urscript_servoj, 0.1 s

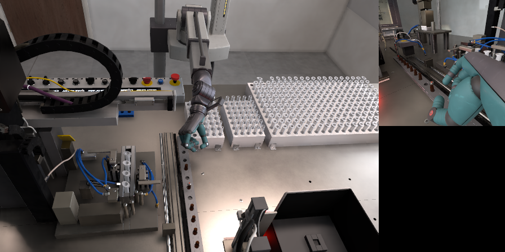R joints 5 91 201 150 29 -98, 931 -93 90, 68 22 -69, 51 -82 25, 9, tips 18 28 104, 18 68 105, 7 36 86, -8 31 78, -18 32 70. Torso joints 580. Camera 1540 -258 822, -70 14 -70, 12 99 8
servoj([0.0794, 1.5875, 0.201, 2.6093, 0.5120, -1.7183])
rq_move(231)
set_thumb([0.018, 0.028, 0.104])
set_index([0.018, 0.068, 0.105])
set_middle([0.007, 0.036, 0.086])
set_ring([-0.008, 0.031, 0.078])
set_little([-0.018, 0.032, 0.070])
set_torso([0.580])

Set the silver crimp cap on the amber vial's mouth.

halt
